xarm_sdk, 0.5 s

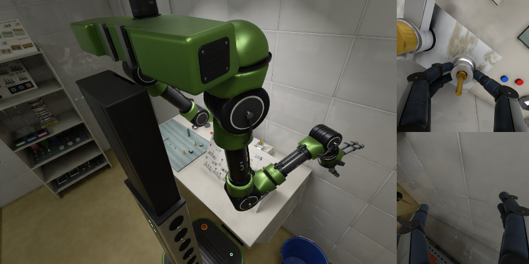R 539 -436 294, 78 -37 -50, 51 -9 86, 126, tips 0 -75 146, 12 74 147, -12 74 147. L 600 199 102, 4 -8 -100, -48 87 -9, 34, tips 0 26 145, 12 -26 146, -12 -25 146. Base. Camera -224 -471 939, 48 63 -61, 73 -67 -12
right.set_servo_cartesian([539.3, -435.8, 294.1, 120.5, 6.9, 68.7])
right.set_gripper_position(850)
right.move_thumb(0.0, -74.9, 145.6)
right.move_index(11.5, 73.7, 146.7)
right.move_middle(-11.5, 73.7, 146.7)
left.set_servo_cartesian([599.5, 199.4, 102.2, -175.1, -0.1, -151.3])
left.set_gripper_position(229)
left.move_thumb(0.0, 26.0, 145.0)
left.move_index(11.5, -25.5, 146.5)
left.move_middle(-11.5, -24.7, 146.4)
base.move(0.0, 0.0, 0.0)

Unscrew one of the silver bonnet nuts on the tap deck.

right.set_servo_cartesian([539.0, -436.1, 294.1, 120.5, 6.8, 68.7])
right.move_thumb(0.0, -74.8, 145.6)
right.move_index(11.5, 73.6, 146.8)
right.move_middle(-11.5, 73.6, 146.8)
left.set_servo_cartesian([600.2, 199.6, 102.8, -174.9, 0.2, -196.4])
left.set_gripper_position(317)
left.move_thumb(0.0, 33.3, 145.2)
left.move_index(11.5, -30.7, 146.5)
left.move_middle(-11.5, -31.1, 146.5)
base.move(0.2, -0.1, 0.0)
